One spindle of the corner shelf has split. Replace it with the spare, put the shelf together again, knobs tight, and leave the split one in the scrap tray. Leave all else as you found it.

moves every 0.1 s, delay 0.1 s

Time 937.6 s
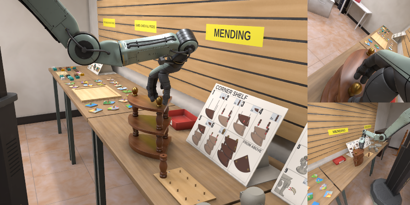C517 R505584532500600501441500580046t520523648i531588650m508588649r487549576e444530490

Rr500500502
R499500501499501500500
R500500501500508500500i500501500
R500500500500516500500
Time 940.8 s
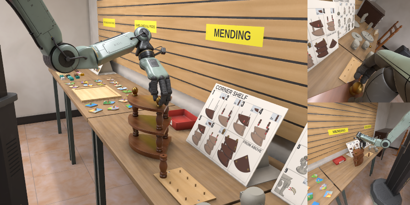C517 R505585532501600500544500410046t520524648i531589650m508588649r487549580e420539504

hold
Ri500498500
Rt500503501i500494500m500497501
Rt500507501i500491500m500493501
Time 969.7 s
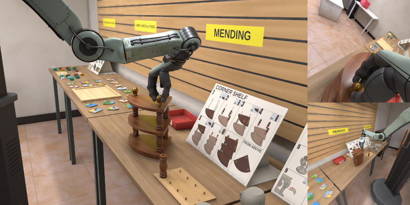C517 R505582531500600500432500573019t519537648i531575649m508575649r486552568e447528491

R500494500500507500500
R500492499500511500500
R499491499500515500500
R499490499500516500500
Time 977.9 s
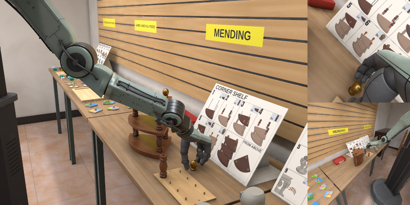C517 R537639504500600500579500561048t519523648i531589649m508590650r486549579e442538478

hold
R500490501
R500479501
R500470500
R500465499
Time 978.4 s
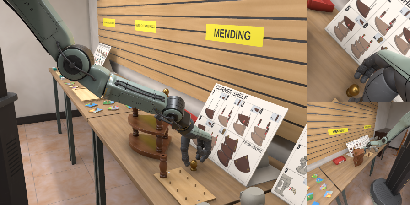C517 R537634505500600500579500561048t519523648i531589649m508590650r487549579e438540478

R501460499
R500455500
R500454500
R499455501
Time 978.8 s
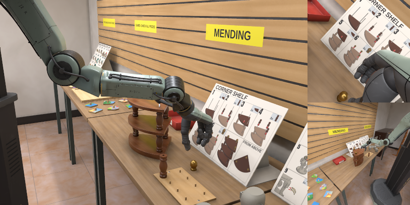C517 R537617504501600500579499561048t519523648i531589649m508590650r487549579e431544478

R500454501
R501454500
R500455502
R497457505
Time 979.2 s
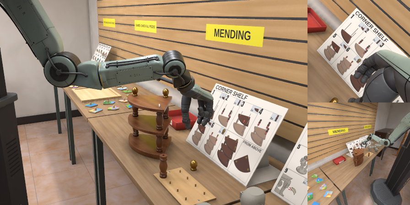C517 R537596505501600500579499561048t519523648i531589649m508590650r487549579e430545478

R490462513500504501500
R481468522500511501500
R474475529500515501500
R471479532500515500500
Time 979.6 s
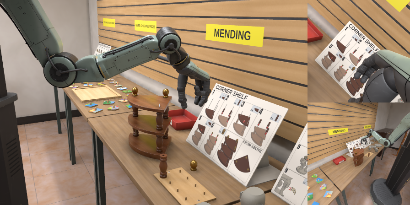C517 R532579510500600500584499554048t519523648i531589649m508590650r487549579e427546480

R471481533500515500500
R472482532500515501500
R472485531500515501500
R471490533500515501500
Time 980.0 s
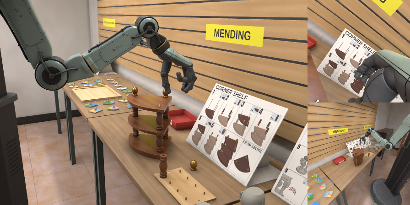C517 R519570524501600500594499533048t519523648i531589649m508590650r487549579e417549486

R471496535500516501500
R472501537500516500500
R472504537500515500500
R472505536500515501500
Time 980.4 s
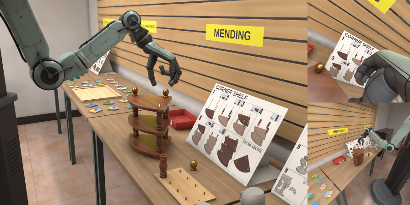C517 R506568539501600500600499508048t519523648i531589649m508590650r487549579e411551492

R472505536500516501500
R472504535500516501500
R472504535500516501500
R471505536500516501500
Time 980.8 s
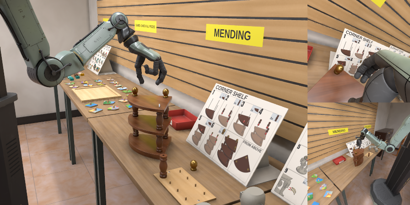C517 R493570555501600500599499483048t519523648i531589649m508590650r487549579e408550499

R473505535500515500500
R475507531500516500500
R481511523500516501500
R489515514500516501500
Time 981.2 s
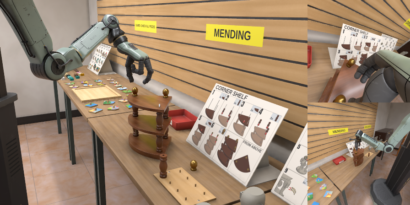C517 R481573570501600500591499459048t519523648i531589649m508590650r487549579e407547510

R495519506500517501500
R498520501500517501500
R500517499500514501500
R500514499500511500500
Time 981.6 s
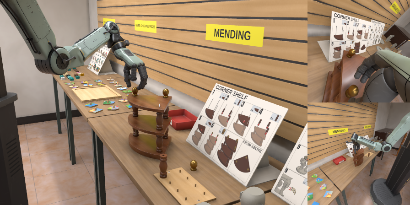C517 R478581573501600500577499437048t519523648i531589649m508590650r487549579e409543517

R501508500501506500500
R500503500
R500500500500500500500
hold
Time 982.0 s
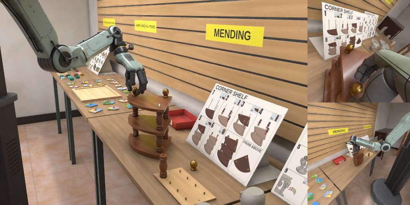C517 R478585573500600500570500429048t519523648i531589649m508590650r487549579e410542519

R500500500i500501500
Rt500503500i500497500m500497500
Rt500507500i500494500m500493500
Rt500510500i500490500m500490500
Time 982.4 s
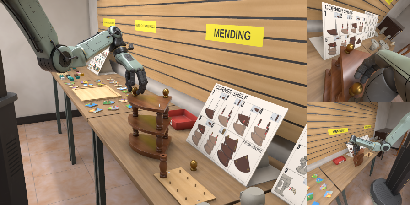C517 R478585573501600500570499429045t519524648i531588649m508588650r487549579e410542519

Rt500510500i500489500m500489500
Rt500509500i500489500m500490500
Rt500507500i500496500m500496500
Rt500496500i500497500m500497500
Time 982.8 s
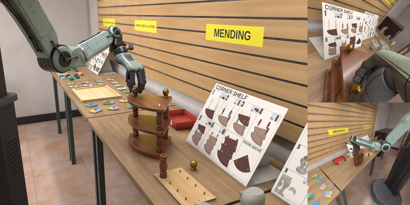C517 R478585573501600500570499429023t519534649i531575650m508576650r487549579e410542519

Rt502518494i498492497m499491496r500500499
Rt504537485i497482494m499482492r500500496
Rt506547477i496478491m499478489
Rm499480489r500500496
Rt506545478i497478491m499478489r500500497
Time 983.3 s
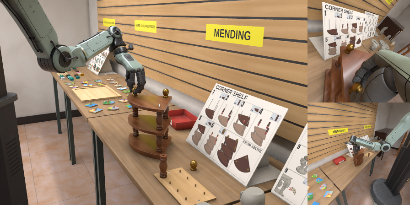C517 R478585573501600500570499429018t520537648i530573649m508573649r487549576e410542519

Rt505542481i497479492m499479490r500500497
Rt505538484i497481493m499481492r500501497
Rt504533487i497484495m497484493r500501497
R501500500500498500500t503526491i498488496m497487494r500501497
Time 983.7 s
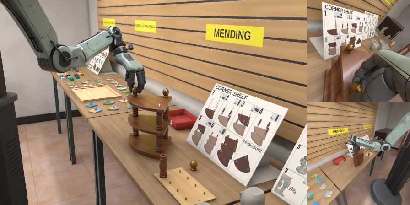C517 R478585573501600500570499429018t519537648i531573649m509574649r487549572e410542519

R500500500500494500500t502521494i498490497m498489496r500501497
R500500500500489500500t502518495i498492497m499491496r500501497
R500500500500485500500t502517495m500492497r500501498
R500500500500482500500t501517495i498492497r500501499
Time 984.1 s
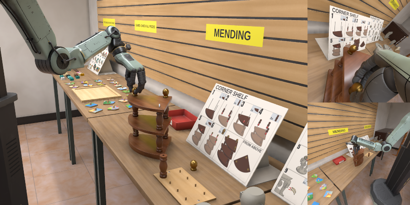C517 R478585573501600500579499438019t520536648i531573650m507573649r487551568e409544517

R500500500500481500500t501521493i498490497m500491496
R501500500501482500500t502527491i498487496m500488495
R500500500501482500500t502529489i498486495m500487494
R500500500500482500500t502530489i498486495m500487494
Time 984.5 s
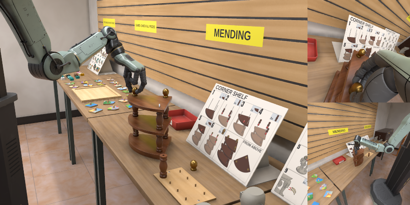C517 R478585573500600500593500463018t520536648i531573650m507573649r487551567e405547510

R500500500500482500500
R500500500500482500500
R500499500500482500500t502528490i497487495
R500499500501482500500t502526491i497488496m500488495
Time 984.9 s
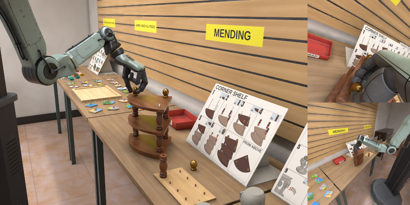C517 R478585573500600499600500490018t520536648i531573649m508573649r487551567e402550503

R500500500501482500500t502525492m500489495
R500499500501482500500t502524492i498489496
R500499500500482500500
R500500500500482500500t501523493
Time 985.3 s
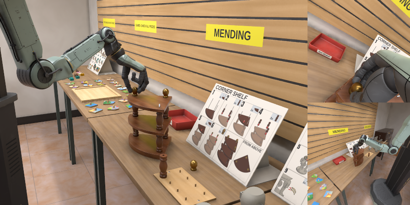C517 R478585573500600500598500519019t520536648i531573650m508573649r487551567e400552497

R500499500501482500500m499490496
R500499500501482500500
R500499500500482500500t501524492
R500499500500482500500t501523492
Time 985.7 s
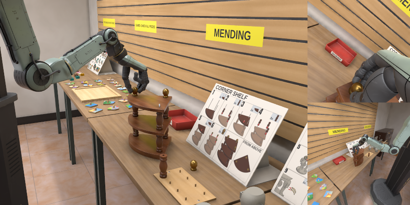C517 R477585573500600500589500545019t519536648i531573649m507573649r487551567e399553493

R501500499501482500500
R501500499501482500500
R500499500500483500500t501525492m500489495
R501500500500483500500
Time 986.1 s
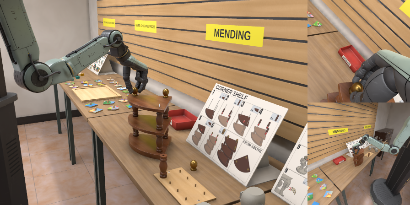C517 R477585573500600501573500569018t519536648i531574649m507573649r487551567e400553491

R501500500500482500500
R500500500500482500500
R501500500500482500500
R501500500500482501500
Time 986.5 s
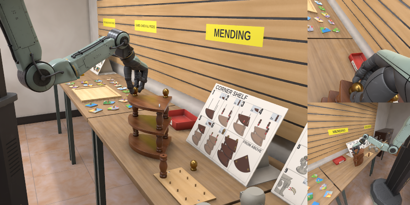C517 R477585573501600500551499586018t519536648i531573649m507573649r487551567e403552491

R501500500500482501500
R501500500500482500500
R501500500500482500500
R501500500500482500500
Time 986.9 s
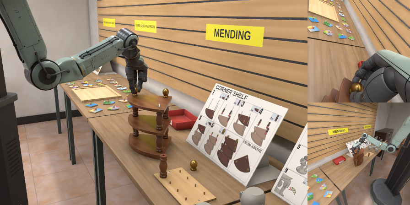C517 R477585573500600501525499597018t519536648i531573649m507573649r487551567e407551493

R501500500500482500500
R501500501500482501500
R501500500499482501500
R501500500499482500500
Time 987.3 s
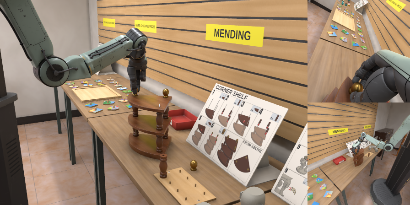C517 R477585573500600501497499600018t519536648i531574649m507573649r487551567e414549495

R501500500500482500500t501523492
R501500500500482501500
R501500501499482501500
R501500501499482500500
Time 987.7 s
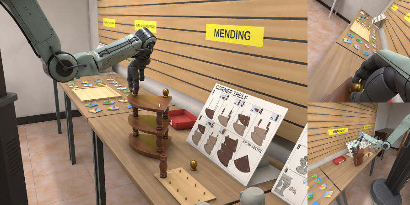C517 R477585573500600501469499595018t519536648i531574649m507573649r487551567e421546499

R501500500500482500500t500525491i498488496
R501500500500482500500
R501500500499482501500
R501500500499482501500i498487496
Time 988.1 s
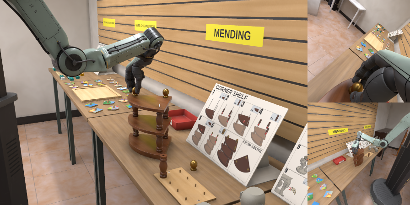C517 R478585573500600501444499583018t519537648i531574649m507573649r487551567e427542503

R501500501499482500500
R500500501499482500500
R500500501499482500500
R500500501499484500500t500524492
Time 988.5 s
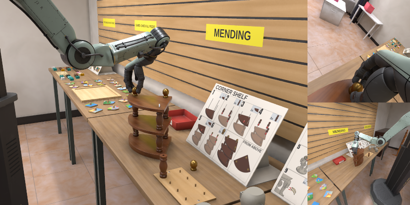C517 R478585573500600501423499564018t519537648i531574650m507574649r487551567e433537508

R500500501499488500500
R500500501499493500500t500523493i497488496
R500500501499497500500
Rt500522493m500490496
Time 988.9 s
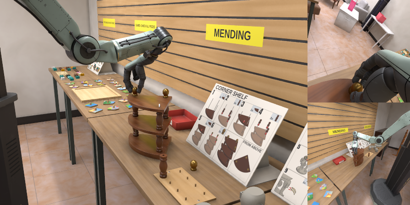C517 R478585573499600501414499551018t519537648i531574650m507573649r487551567e437533512

Ri498489496
Rt499520493m500491496
Rt500510497i499495498m500495498
Rt500499500i499500500m500499500
R499500502i500501500m500501500
hold
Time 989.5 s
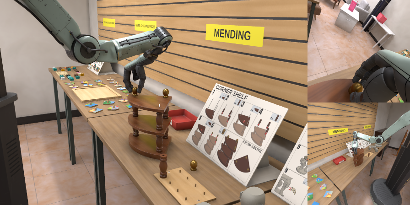C517 R478584573499600500414499551021t520535649i531575650m507574650r487551567e437533512

R500501500500505500500t499500500i500501500m500502500
R499501500500513500500t499500500i500501500m500502500
R499500500500522500500t499496500i500505500m500506500r500499501
R499500499500530500500t500492500i500509500m500509500r500498506
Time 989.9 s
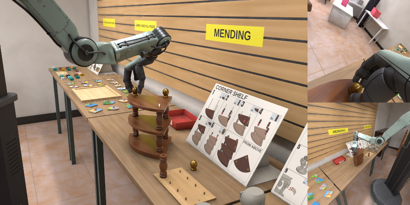C517 R478585574500600500422500562025t519533649i531577650m507576650r487551567e435535511

R499500499500535500500t501489499i500511500m500511500r500497508
R499500499500537500500t501494500r500498508
R500500499500537500500m501504500r500499506
R500501500500536500500r500500504
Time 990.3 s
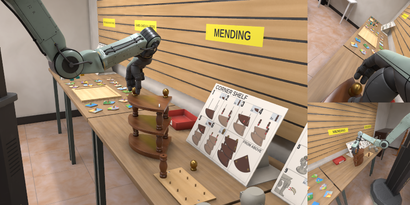C517 R477584573499600500465500594046t520523648i531588650m508587650r487548576e425544502

R499501500500536499500
R499501500500537499500
R499500500500535499500r500500501
R499500500500534499500
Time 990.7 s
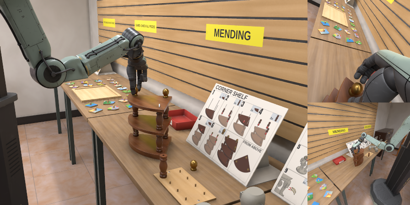C517 R477585573499600500521500598046t520524649i531588650m508588650r487548579e411550494

R500500500500533499500
R500501500500532499500
R500501500500532499500
R500500500499531499500
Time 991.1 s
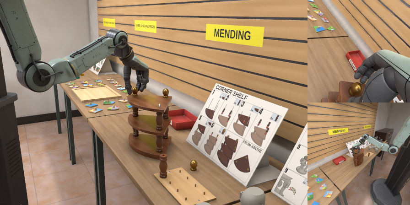C517 R477585573500600501566500575046t520524649i531588650m508588650r487548580e402552491

R500500500499531500500
R500500501500532500500
R500501501499533499500
R499501500499534500500
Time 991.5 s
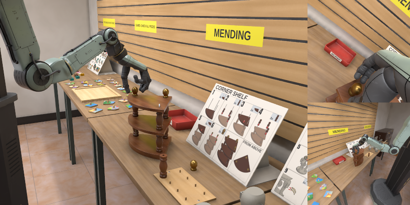C517 R478584573500600501594500535046t520524649i531588650m508588650r487548580e399553493

R499500500499535500500
R500500501499536500500
R500500501499537500500
R500500500498536501500
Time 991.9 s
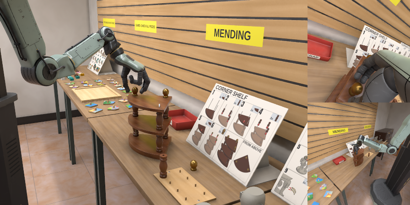C517 R478585573501600502598500480046t520524649i531588650m508588650r487548580e402550502

R500500500498536501500
R500499501499532500500
R500499501499524500500
R499499500499514501500
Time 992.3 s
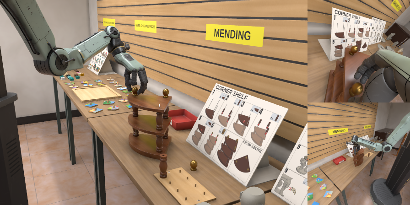C517 R478585573501600501576500435046t520524649i531588650m508588650r487548580e408544515

R499500500499505501500
R500500500
hold
Rt500501500
Rt500504500i500497500m500497500
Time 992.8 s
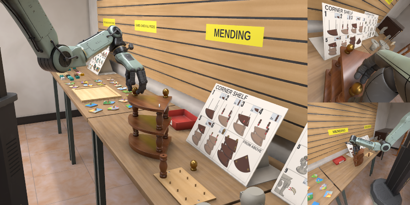C517 R478584573501600500570500429046t520524649i531588650m508588650r487548580e410542519

Rt500508500i500493500m500493500
Rt500510500i500490500m500490500
Rt500507500m500493500
Rt501514497i499494499m499494498r500500498
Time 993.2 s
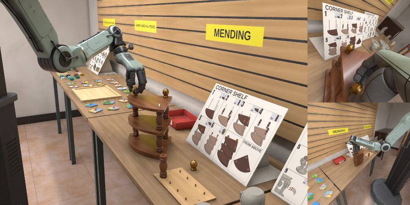C517 R478584573501600500570500429029t520532649i531580650m508580650r487548580e410542519

Rt499500500i500499500m500499500r500501500
Ri500497500m500497500r500500501
Rt501514496i499493498m500493498r500500499
Rt504534487i498484495m499485494r500500496
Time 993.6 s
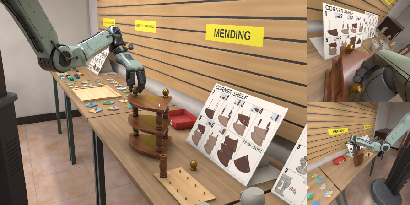C517 R478584574501600500570499429023t519534649i531576650m508577649r487549580e410542519

Rt504535486i498485495m499485493
Rt503530489i498487496m499487495r500500496
R500499499t503530488i498486495m499486494r500500497
Rt503528490i498487496m500487495r500500497
